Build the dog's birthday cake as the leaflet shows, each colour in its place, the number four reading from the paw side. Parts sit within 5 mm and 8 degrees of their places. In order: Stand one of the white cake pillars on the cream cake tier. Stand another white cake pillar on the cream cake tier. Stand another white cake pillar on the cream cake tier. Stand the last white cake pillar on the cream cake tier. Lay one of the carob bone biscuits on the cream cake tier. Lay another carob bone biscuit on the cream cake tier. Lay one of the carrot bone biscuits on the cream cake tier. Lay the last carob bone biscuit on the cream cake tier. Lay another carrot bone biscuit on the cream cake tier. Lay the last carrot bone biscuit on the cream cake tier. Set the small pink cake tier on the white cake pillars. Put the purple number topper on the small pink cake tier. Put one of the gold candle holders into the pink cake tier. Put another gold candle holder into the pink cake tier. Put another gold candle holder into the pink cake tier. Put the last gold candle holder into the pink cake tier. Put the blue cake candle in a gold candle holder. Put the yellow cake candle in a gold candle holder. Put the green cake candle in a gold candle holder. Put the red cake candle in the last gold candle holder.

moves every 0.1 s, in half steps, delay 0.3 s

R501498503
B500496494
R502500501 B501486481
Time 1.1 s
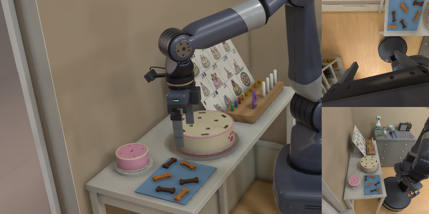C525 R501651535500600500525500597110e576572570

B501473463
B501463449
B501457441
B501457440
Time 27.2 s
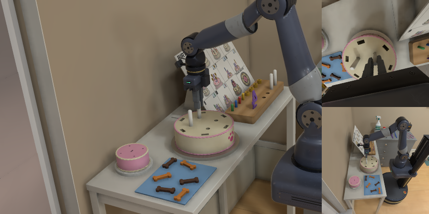C525 R514695667500600500551500586013e577595627

hold
R502500501500500500510
hold
hold
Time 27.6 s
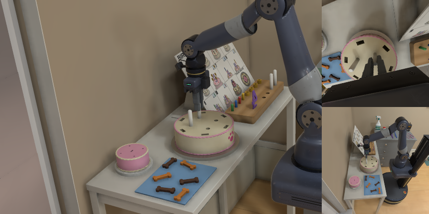C525 R514696667500600500551500586013e576595628

R501498498
hold
hold
hold
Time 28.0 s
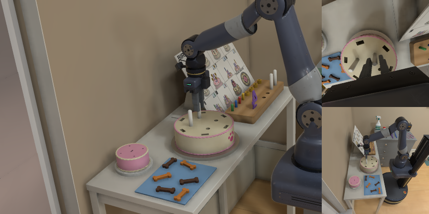C525 R514696668500600500551500586023e576595628

R502478501
R504458502
R512456508
R523466521500500500505
R544478542
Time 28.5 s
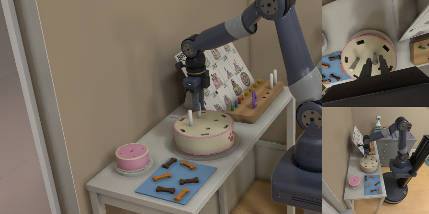C525 R514694667500600500551500586023e577595627

R561488560
R571494572
R573498577
R575498578
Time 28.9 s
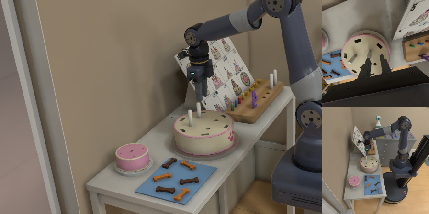C525 R519687672500600500551500586028e581593626

R577500577
R577502575
R576502576
R576502576
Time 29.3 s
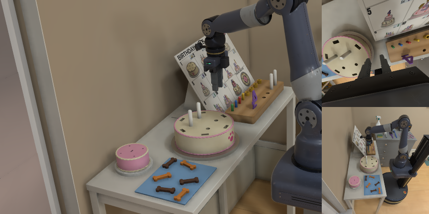C525 R535686689499600500551501586028e586593630

R577504577
R577506577
R574508575
R574508575
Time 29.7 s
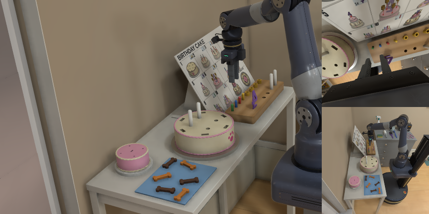C525 R552687705499600500551501586028e589595637

R577510577
R577514575
R575518574
R571520572
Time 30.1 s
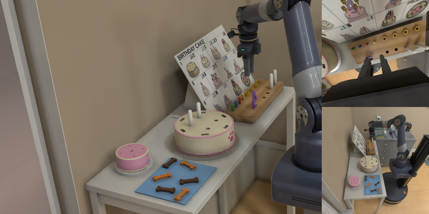C525 R569688722499600500551501586028e592598647

R567524567
R548526547
R527526527
R511518510
